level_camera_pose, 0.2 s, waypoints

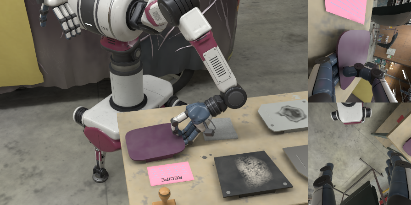R -336 505 1152, 0 100 0, 81 0 -58, 126, tips 0 -75 145, 23 74 147, 0 74 147, -23 74 147. L 32 756 887, -85 50 -17, -49 -87 -10, 0, tips 0 -22 111, 23 -32 147, 0 -32 148, -23 -32 147. Camera 800, -1 58 81, 100 2 0
R416626538500600500581500442126t500500500i500500500m500500500r500500500 L508689472415550483451413490000t500500500i500500500m500500500r500500500

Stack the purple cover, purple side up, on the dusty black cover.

Li500503500m500501501r500502501
